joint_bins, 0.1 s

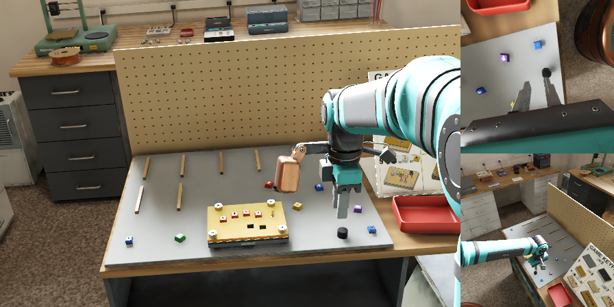R joints 22 6 109 1 64 -90, 639 -236 806, 1 1 -100, -92 38 0, 27. Base. Camera -30 287 1412, 81 -34 -49, -42 -91 -6

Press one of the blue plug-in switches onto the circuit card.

131 127 129 128 128 125 62 128 128 128
